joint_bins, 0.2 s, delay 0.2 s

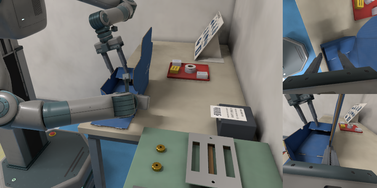R joints 34 32 -37 79 -74 70 -77, 618 -101 822, -1 91 -42, 100 0 -2, 3. L joints 67 29 -92 130 -134 94 2, 484 74 846, 33 -4 -94, 93 -12 34, 66. Torso joints 725. Base. Camera 806 -909 1313, -19 85 -50, 98 21 -1

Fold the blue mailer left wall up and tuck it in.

128 128 128 128 128 128 128 1 128 128 128 129 127 128 127 129 128 128 128 128
